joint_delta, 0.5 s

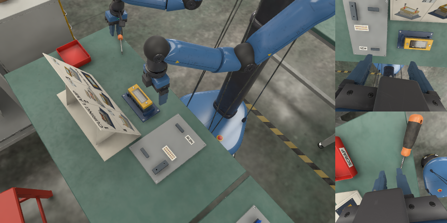R joints 45 7 88 2 -83 53, 396 -524 920, 15 -12 -98, -98 13 -17, 25. L joints -28 29 85 0 -114 19, 531 -27 1081, 0 0 -100, -15 -99 0, 84. Torso joints 845. Base. Camera 844 347 1824, -35 -34 -88, -76 65 5

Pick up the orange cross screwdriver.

R539544421447475611531 L500500499500500500500 B500500500
